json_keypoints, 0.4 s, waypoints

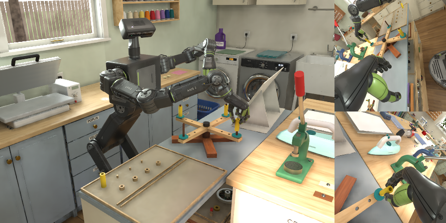R 666 -72 157, -3 5 -100, 90 43 -1, 13, tips 14 33 124, 23 61 125, 7 61 125, -10 43 56, -22 42 51. L 317 290 205, -1 0 -100, -46 89 0, 72, tips 15 -3 124, 21 -90 125, 4 -90 126, -12 -91 121, -28 -93 108. Base. Camera 1088 -1209 663, -54 76 -36, 82 57 -2
{"right": {"points": [669.0, -77.9, 276.5, 650.7, -79.3, 156.7, 680.6, -65.1, 156.6], "thumb": [14.4, 32.7, 124.2], "index": [23.1, 60.8, 125.2], "middle": [6.8, 60.7, 125.3], "ring": [-10.1, 42.5, 56.0], "little": [-21.9, 42.1, 50.6]}, "left": {"points": [318.1, 290.8, 325.0, 296.1, 331.3, 205.0, 338.8, 249.6, 205.0], "thumb": [15.2, -3.2, 124.2], "index": [21.1, -90.4, 125.3], "middle": [4.2, -90.3, 125.5], "ring": [-12.4, -91.4, 121.4], "little": [-28.1, -92.9, 107.9]}, "base": [0.0, 0.0, 0.000]}

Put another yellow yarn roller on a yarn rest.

{"right": {"points": [669.3, -78.3, 266.1, 657.1, -77.3, 146.3, 675.5, -68.6, 146.2], "thumb": [14.9, 39.6, 122.1], "index": [22.5, 57.3, 124.0], "middle": [6.7, 58.1, 124.3], "ring": [-9.7, 41.2, 57.4], "little": [-21.4, 41.6, 50.9]}, "left": {"points": [318.1, 290.9, 324.9, 296.2, 331.5, 205.0, 338.8, 250.0, 204.9], "thumb": [15.2, -3.1, 125.0], "index": [21.2, -90.3, 125.8], "middle": [4.3, -90.4, 125.5], "ring": [-12.4, -91.1, 121.2], "little": [-28.1, -93.1, 107.9]}}
